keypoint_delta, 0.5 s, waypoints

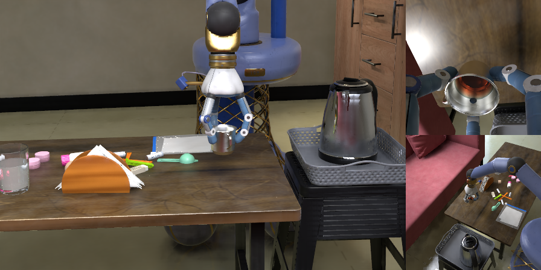R 34 353 1201, -2 99 -12, 65 11 75, 48, tips 0 -31 146, 27 16 146, -29 17 146. Camera 464, -1 28 96, 100 2 0

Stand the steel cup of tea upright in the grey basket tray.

R688500555515502508488499492t500515495i482490493m519487492
